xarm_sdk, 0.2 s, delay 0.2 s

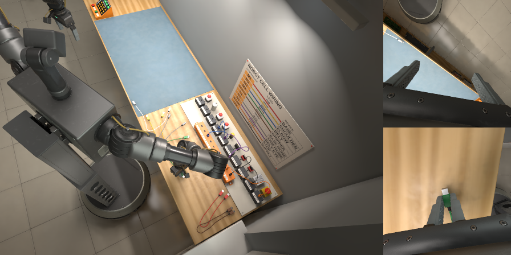R 236 -452 24, -5 -24 -97, -98 19 1, 15. L 368 436 442, 0 0 -100, 0 100 0, 110. Base. Camera -103 -584 1360, 42 18 -89, 59 -80 11
right.set_servo_cartesian([235.6, -452.1, 24.1, 179.6, -14.2, -101.0])
right.set_gripper_position(115)
left.set_servo_cartesian([367.8, 436.0, 441.9, -179.9, 0.0, -179.9])
left.set_gripper_position(850)
base.move(0.0, 0.0, 0.0)

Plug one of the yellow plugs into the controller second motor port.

right.set_servo_cartesian([235.6, -452.1, 13.5, 179.7, -13.5, -100.5])
right.set_gripper_position(231)
left.set_servo_cartesian([367.7, 436.0, 441.9, -180.0, 0.0, -179.9])
base.move(0.1, -0.1, 0.0)
